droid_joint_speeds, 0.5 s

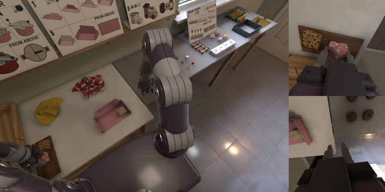R joints 17 35 29 96 0 21 -26, 422 -294 129, 0 0 -100, 15 -99 0, 30. L joints 35 48 23 95 0 13 -120, 371 406 69, 0 0 -100, -100 -8 0, 52. Torso joints 801. Base. Camera 3 -33 863, 46 -27 -84, -51 -86 0

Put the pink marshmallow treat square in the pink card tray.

[0.00, 0.00, 0.00, 0.00, 0.00, 0.00, 0.00, 0.68, -0.52, -0.28, 0.13, 0.34, 0.05, -0.19, 0.51, 0.49, 0.000, 0.000, 0.000, 0.000]
